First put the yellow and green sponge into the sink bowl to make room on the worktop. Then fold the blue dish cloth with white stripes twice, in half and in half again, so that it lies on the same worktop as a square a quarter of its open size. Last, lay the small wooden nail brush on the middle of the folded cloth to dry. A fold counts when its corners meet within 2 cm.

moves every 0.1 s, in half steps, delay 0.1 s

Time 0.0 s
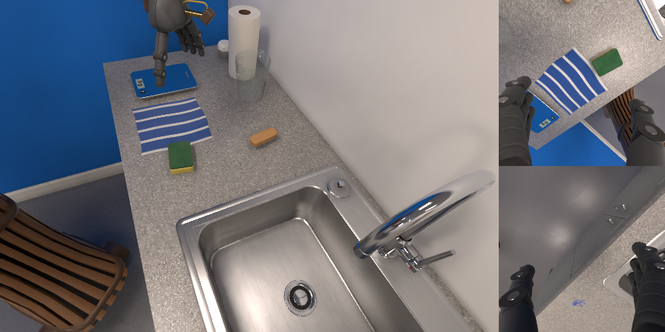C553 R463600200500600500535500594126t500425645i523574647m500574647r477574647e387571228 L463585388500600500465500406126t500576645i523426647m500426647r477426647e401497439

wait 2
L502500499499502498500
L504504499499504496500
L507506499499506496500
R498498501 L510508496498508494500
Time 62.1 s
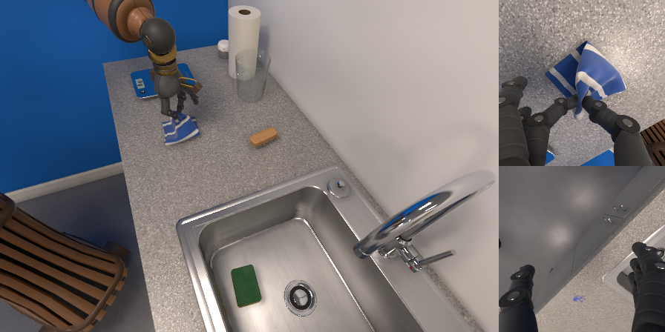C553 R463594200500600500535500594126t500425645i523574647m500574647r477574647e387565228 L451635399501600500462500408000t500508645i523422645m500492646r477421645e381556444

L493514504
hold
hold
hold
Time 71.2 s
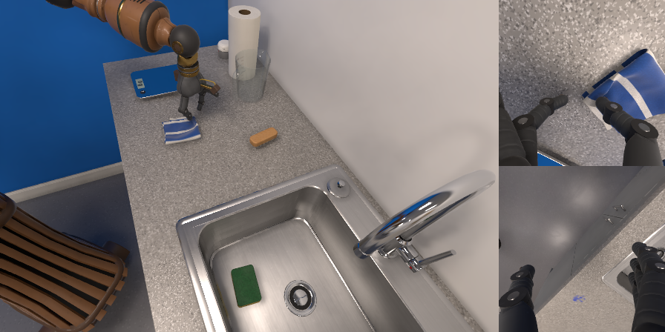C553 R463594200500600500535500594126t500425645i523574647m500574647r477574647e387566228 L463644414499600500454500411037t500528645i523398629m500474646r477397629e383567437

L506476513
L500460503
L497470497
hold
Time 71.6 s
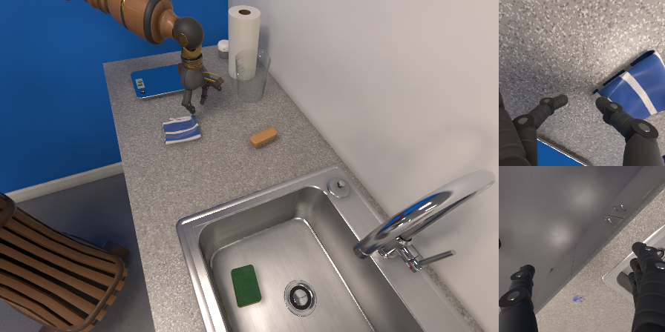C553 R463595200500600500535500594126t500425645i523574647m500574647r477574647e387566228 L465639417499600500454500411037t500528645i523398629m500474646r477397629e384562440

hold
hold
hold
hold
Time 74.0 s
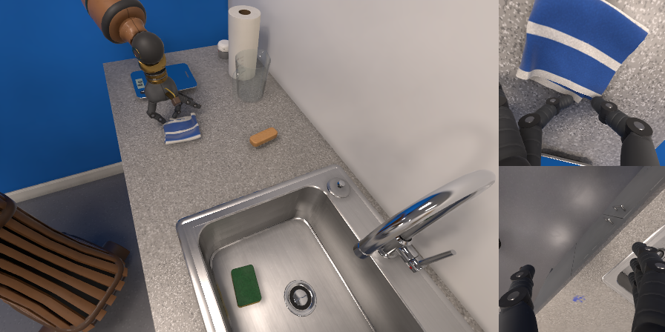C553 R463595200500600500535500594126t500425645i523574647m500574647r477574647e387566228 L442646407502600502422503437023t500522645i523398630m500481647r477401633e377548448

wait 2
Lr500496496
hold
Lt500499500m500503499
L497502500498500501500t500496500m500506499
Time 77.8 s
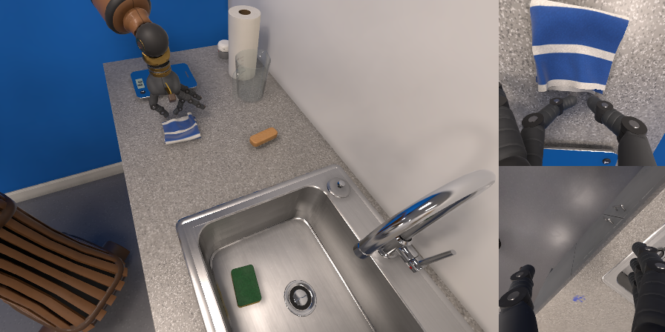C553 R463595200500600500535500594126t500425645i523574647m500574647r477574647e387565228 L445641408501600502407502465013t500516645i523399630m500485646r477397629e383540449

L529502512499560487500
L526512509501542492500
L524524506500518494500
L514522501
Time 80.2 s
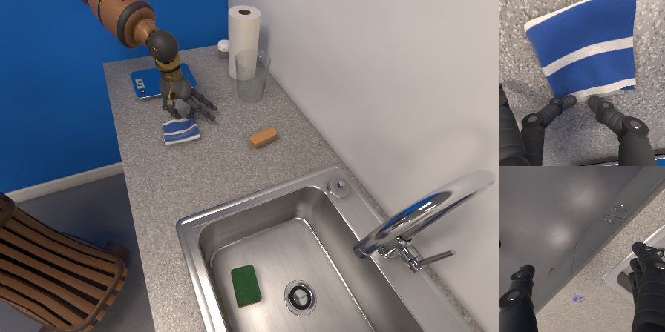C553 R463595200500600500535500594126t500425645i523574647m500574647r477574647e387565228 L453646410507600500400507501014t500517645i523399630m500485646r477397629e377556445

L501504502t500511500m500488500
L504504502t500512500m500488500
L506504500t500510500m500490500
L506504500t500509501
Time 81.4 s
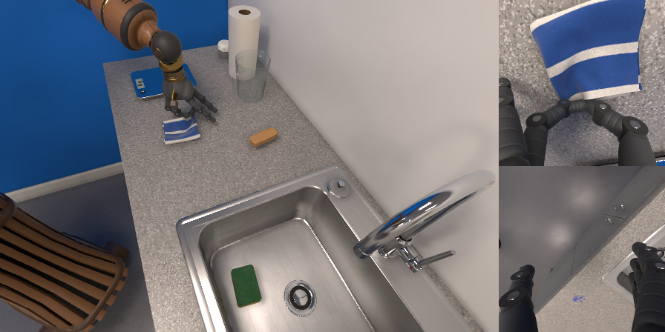C553 R463594200500600500535500594126t500425645i523574647m500574647r477574647e387565228 L455647410507600500400507501000t500510641i523408638m500499638r477405636e377559443

Li500505503m500498503
Lt500498500m500497503
Lt500499500m500496503r500502501
Lt500500501m500496503r500501500
Li500499499m500496502r500499499
Lt500501501i500498498m500496502
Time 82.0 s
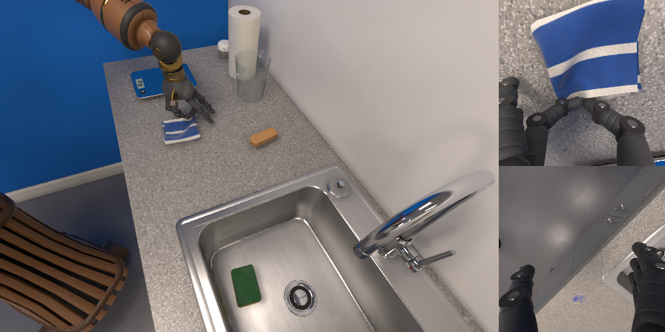C553 R463594200500600500535500594126t500425645i523574647m500574647r477574647e387565228 L455646410507600500400507501000t500511643i523414641m500494643r477412641e377559443

Lt500501501i500496497r500498498
L500498500t500502501i500494496m500497501r500496497
L498496501t500505501i500490493m500494501r500491494
R498498501 L498494501t500508501i500489492m500492501r500489492
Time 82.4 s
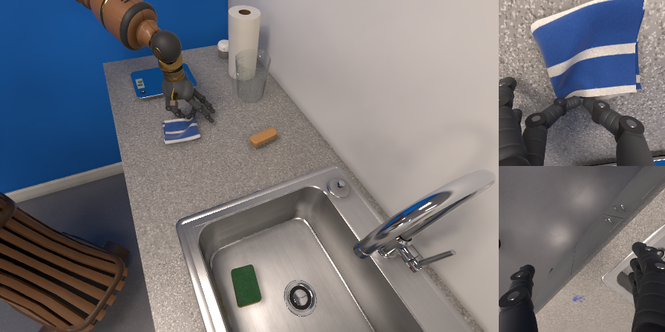C553 R463595200500600500535500594126t500425645i523574647m500574647r477574647e387565228 L455646410507600500400507501002t500511644i523411639m500491645r477411639e377559443

R499500498 L502490499i500490492m500493501r500490492
L502488499t500505501
R500500497 L500488500i500496497
L498486504r500497498
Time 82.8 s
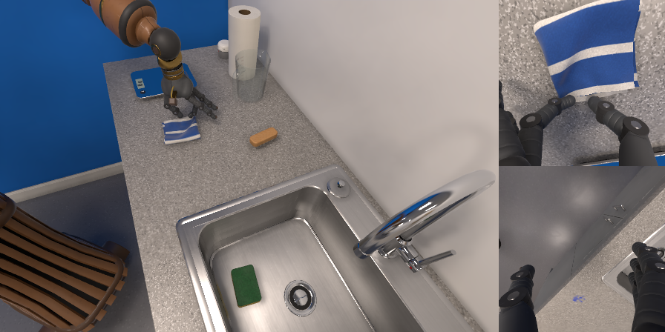C553 R463595200500600500535500594126t500425645i523574647m500574647r477574647e387565228 L455644410507600500400507501016t500518645i523399631m500483646r477402633e378556444

L497482508
L496478511r500496496
L494476511
L497484505r500498498
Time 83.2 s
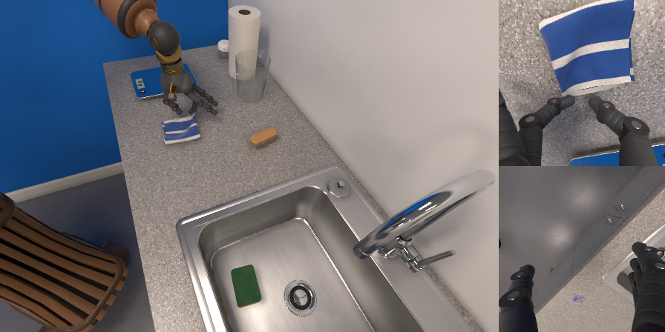C553 R463594200500600500535500594126t500425645i523574647m500574647r477574647e387565228 L455641411507600500400507501018t500519645i523397629m500483646r477399631e381547447

hold
L500498500
L498498501
hold
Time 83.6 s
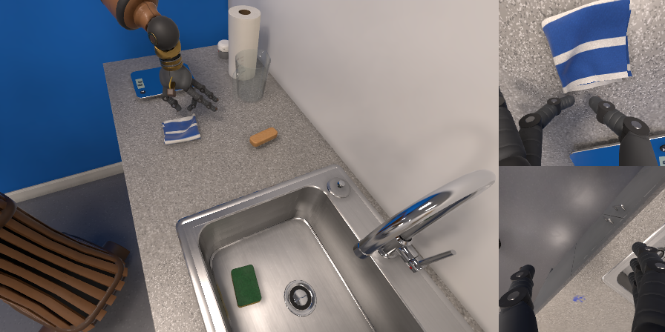C553 R463595200500600500535500594126t500425645i523574647m500574647r477574647e387565228 L455639412507600500400507501018t500519645i523397629m500483646r477397629e384540449

Lt500503500m500497501
L490502495498486501500t500511500m500489501
L481504490498466504500t500512500m500489500
L477506486498456504500m500491500
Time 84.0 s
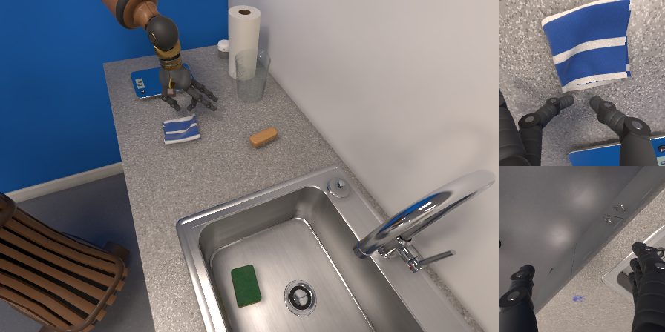C553 R463595200500600500535500594126t500425645i523574647m500574647r477574647e387565228 L454639412507600500400507497023t500521645i523397629m500480647r477397629e384539449

L475506484498454504500t500505500
L474508486498454507500
L474508488498454507500
R498498501 L477516489498468504500
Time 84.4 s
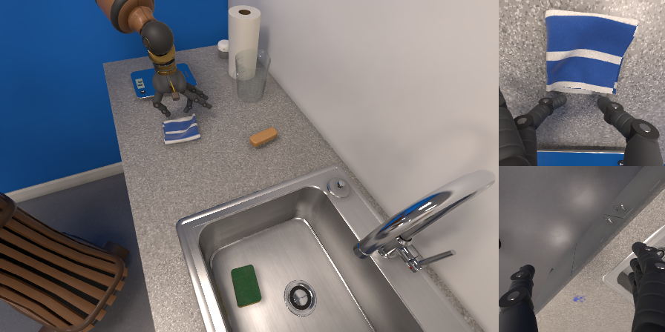C553 R463595200500600500535500594126t500425645i523574647m500574647r477574647e387565228 L448641408502600500407502462041t500530645i523397629m500472647r477397629e382542449

R501500502 L481524490498484501500
R503502500 L489520494
L496508498500498500500
R500498500
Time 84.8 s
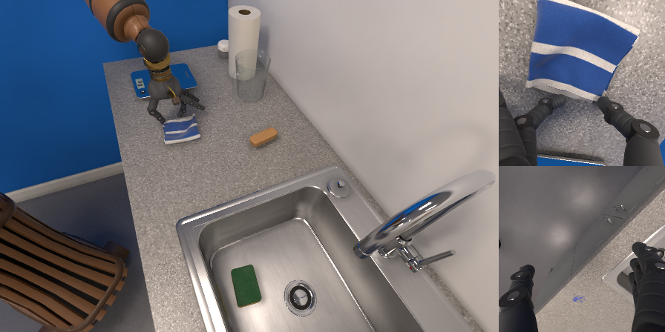C553 R463595200500600500535500594126t500425645i523574647m500574647r477574647e387565228 L444645406501600499415500448041t500530645i523397629m500471647r477397629e378549448

hold
R497498500
L500502500
L500506500500500503500
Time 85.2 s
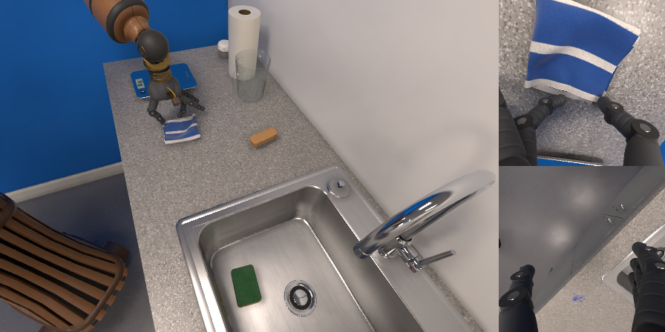C553 R463594200500600500535500594126t500425645i523574647m500574647r477574647e387565228 L444645406501600500415500447041t500530645i523397629m500471647r477397629e378549447

L500506500
L500506500
hold
hold
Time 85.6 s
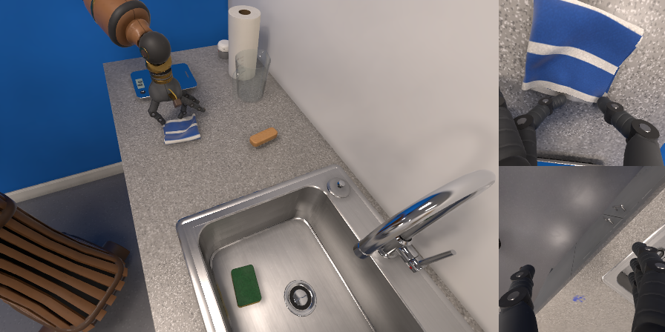C553 R463594200500600500535500594126t500425645i523574647m500574647r477574647e387565228 L444646407499600499415499447041t500530645i523397629m500472647r477397629e377553446

hold
hold
L499502498t500498500m500501500
L496500498t500487496i500502501m500519494r500503503
L495500497t500474491i500505504m500536485r500506505
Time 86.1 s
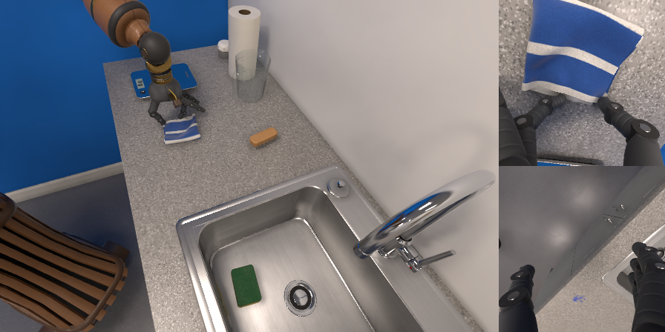C553 R463594200500600500535500594126t500425645i523574647m500574647r477574647e387565228 L444646406499600500415499447041t500530645i523397629m500471646r477397629e377554446

Lt500466485i500506505m500546475
L499500498t500475490i500506505m500530485r500506505
Lt500487496i500506505m500512497r500506505
Lt500492499i500506505m500505501r500507505
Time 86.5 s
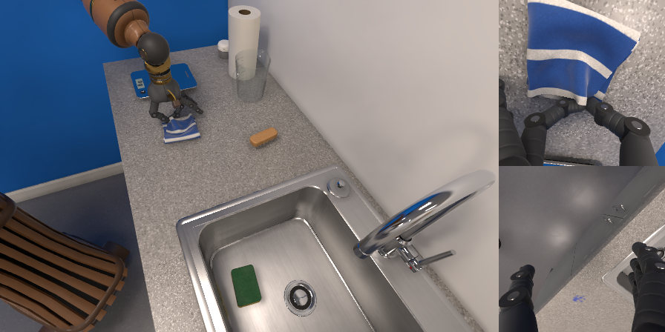C553 R463594200500600500535500594126t500425645i523574647m500574647r477574647e387565228 L444647406499600499415499447000t500512640i523403634m500497637r477403634e376553446

Lt500496500i500507505m500499503r500507505
Lt500497500i500507504m500497503r500507504
Lt500498500i500504503m500496503r500507504
Lt500500501i500503502m500496503r500505503
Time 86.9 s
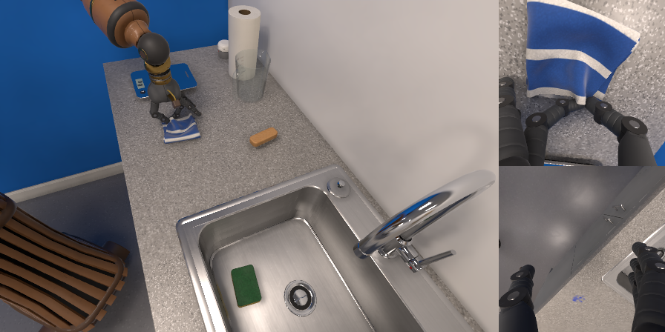C553 R463595200500600500535500594126t500425645i523574647m500574647r477574647e387565228 L443647406499600499415499447000t500512643i523411640m500495641r477411639e376553446

L499500498i500502501m500496503r500503502
L500500497t500501501i500497498m500496502r500499499
Lt500501501i500495496m500497502r500496497
Lr500493495
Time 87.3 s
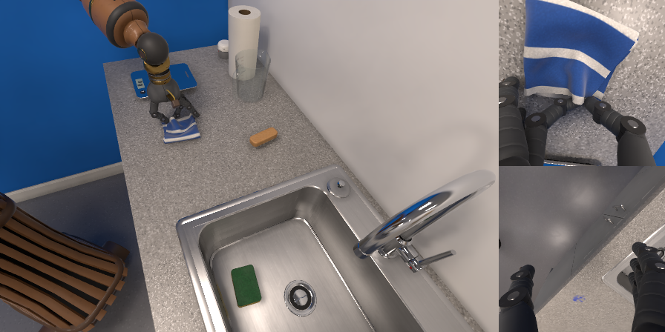C553 R463594200500600500535500594126t500425645i523574647m500574647r477574647e387565228 L443646406499600499415499447003t500512643i523413641m500492644r477415642e376554446

Lt500501501i500495496m500497502r500492495
Lt500502501r500493496
Lt500505501i500495496m500493501r500493496
Lt500512501i500493495m500487502r500493494
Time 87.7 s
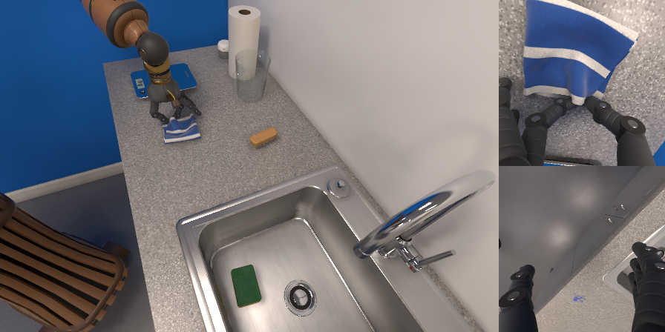C553 R463594200500600500535500594126t500425645i523574647m500574647r477574647e387565228 L443646406499600499415499447004t500513644i523407637m500491645r477407637e376554446

L496500501t500515501i500492494m500483502r500493494
Lt500514501m500484502r500496497
L497502500t500512500i500497497m500487501r500493494
Lm500489501r500496496
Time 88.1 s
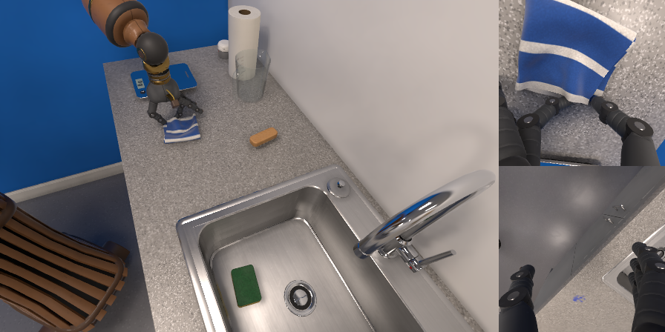C553 R463595200500600500535500594126t500425645i523574647m500574647r477574647e387565228 L443646406499600499415499447027t500524645i523398630m500479646r477402633e376552447

Lt500502500m500491501
Lt500499500m500492501
Li500497498
L498502501m500495501
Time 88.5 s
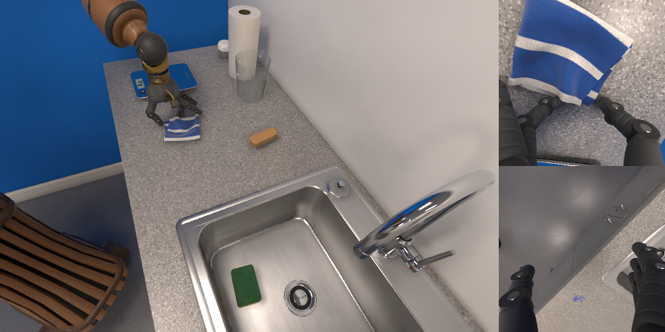C553 R463594200500600500535500594126t500425645i523574647m500574647r477574647e387565228 L443646405500600500415499447041t500530645i523401632m500471646r477398629e376553447

Li500496496m500497501
Li500498498m500498501
Lm500499501
R498498501 L498500501
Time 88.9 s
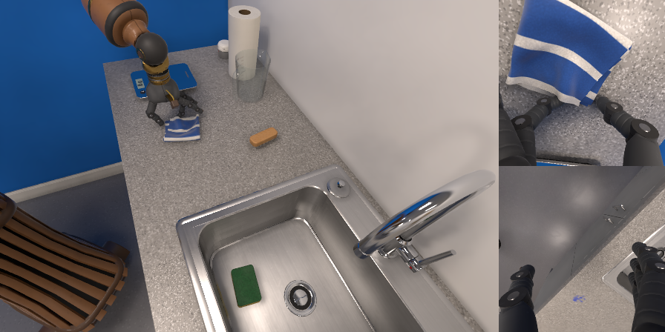C553 R463595200500600500535500594126t500425645i523574647m500574647r477574647e387565228 L443646405500600500415500447041t500529645i523398629m500470646r477398629e376552447

L500496500m500500501
L500494503m500501501
L499494508m500502500
L496492511501500502500m500503500
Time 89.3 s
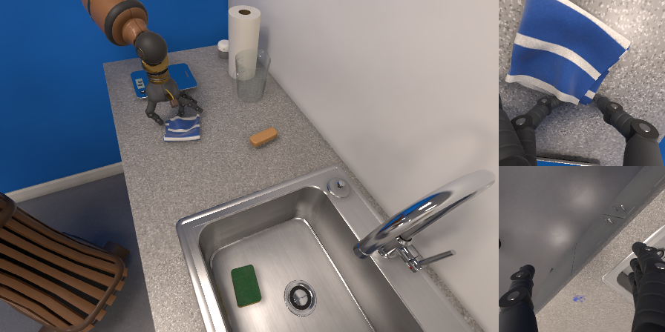C553 R463594200500600500535500594126t500425645i523574647m500574647r477574647e387565228 L443646406500600500415499447041t500529645i523397629m500470647r477398629e377551447

L493490514503500503500
L493486514505500503500
L496482511510502505500
L498482507509502508500
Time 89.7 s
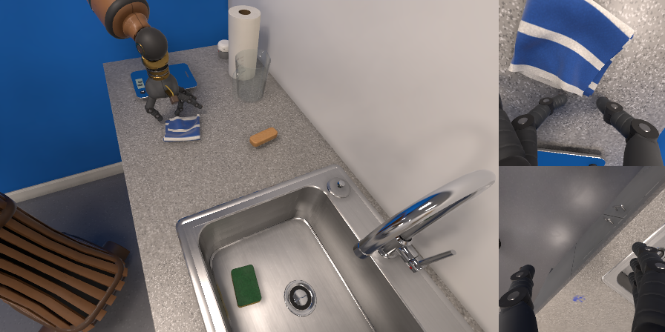C553 R463594200500600500535500594126t500425645i523574647m500574647r477574647e387565228 L442644409498600502415499447039t500529645i523397629m500472647r477398629e381543449

R500500500
hold
hold
L499502496498484501500
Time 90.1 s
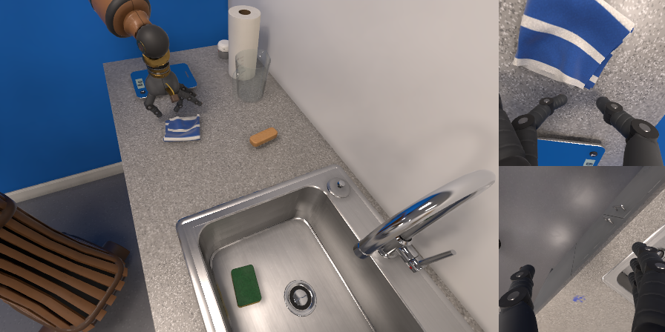C553 R463595200500600500535500594126t500425645i523574647m500574647r477574647e387565228 L441641410495600506415499448038t500529645i523397629m500472647r477398629e381544448

L498506489494472502500
L497512487496482501500
L496514490498494501500
L496512493
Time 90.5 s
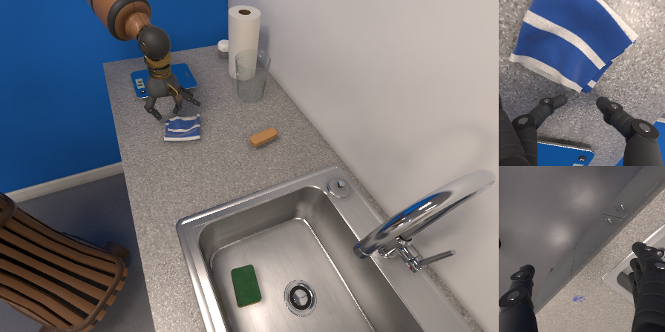C553 R463594200500600500535500594126t500425645i523574647m500574647r477574647e387565228 L441643408493600503422496437038t500529645i523397629m500472647r477398629e379549447

L499510496
L499508498
L499508498
hold
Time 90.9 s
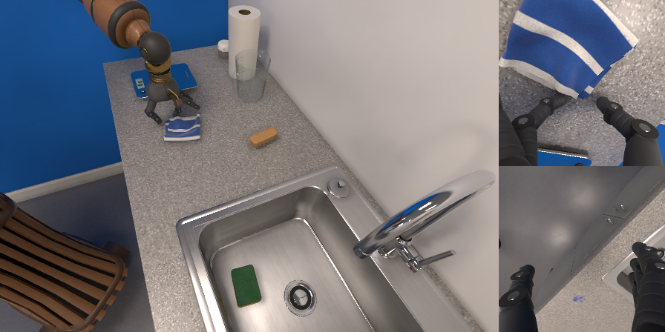C553 R463595200500600500535500594126t500425645i523574647m500574647r477574647e387565228 L441645407492600503423496437038t500529645i523397629m500472647r477398629e376555445

hold
Lm500501500
hold
Lm500501499
L497500500
L493500498
L490500498
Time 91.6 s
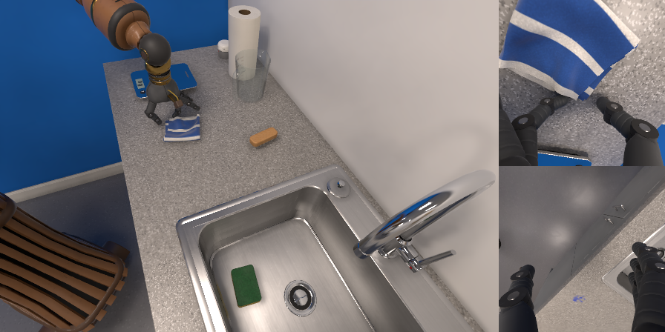C553 R463595200500600500535500594126t500425645i523574647m500574647r477574647e387565228 L441646406492600503423496437037t500529645i523397629m500474646r477398629e376556445

L489500499
L487498498m500499501
L489498496
L489500496
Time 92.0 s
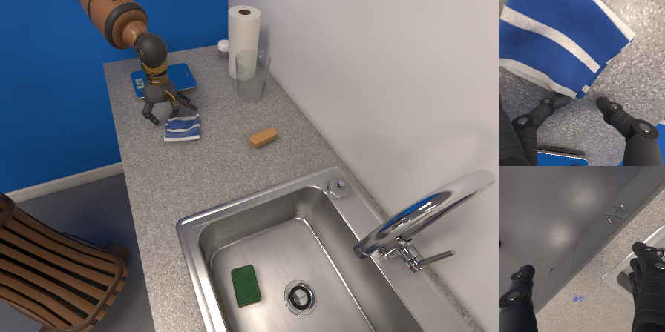C553 R463595200500600500535500594126t500425645i523574647m500574647r477574647e387565228 L438646406492600503423496437037t500529645i523397629m500474646r477398629e376554446

L487500498
L489500499
L490500501500500500500
R498498501 L494500500m500501500
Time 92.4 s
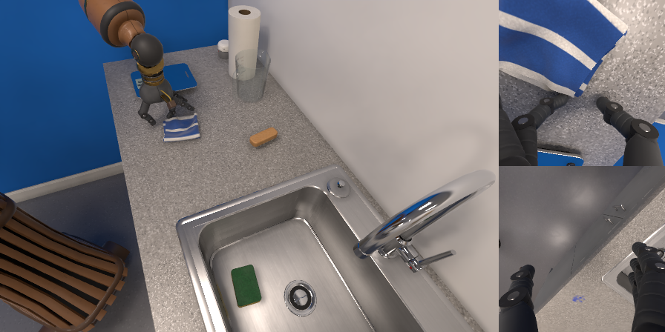C553 R463595200500600500535500594126t500425645i523574647m500574647r477574647e387565228 L436646406492600503423496437038t500529645i523397629m500473647r477398629e376551447

R500500497 L500500497
hold
hold
L500498500
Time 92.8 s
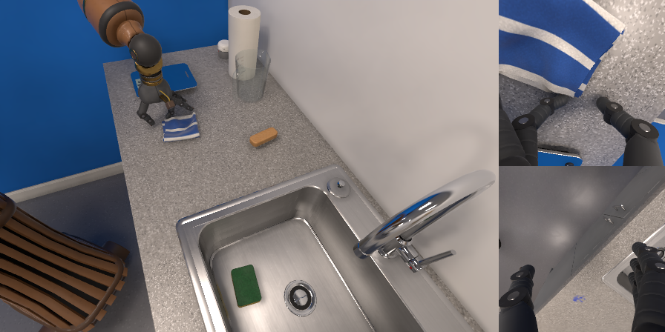C553 R463595200500600500535500594126t500425645i523574647m500574647r477574647e387565228 L435646405492600503423496437037t500529645i523397629m500474647r477398629e376551447

hold
L498494501
R500498503 L500488503
L504482507
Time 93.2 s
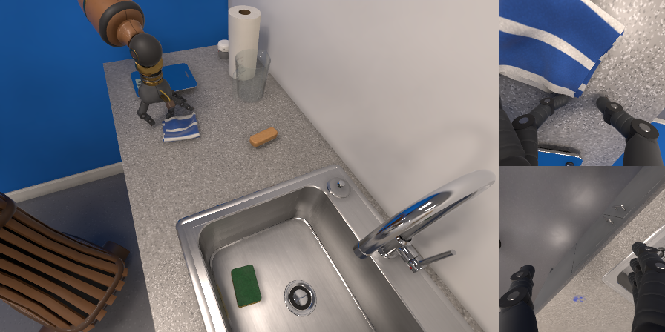C553 R463594200500600500535500594126t500425645i523574647m500574647r477574647e387565228 L435645405493600503423496437037t500529645i523397629m500474647r477398629e377550448

R500500500 L506482510
hold
hold
hold
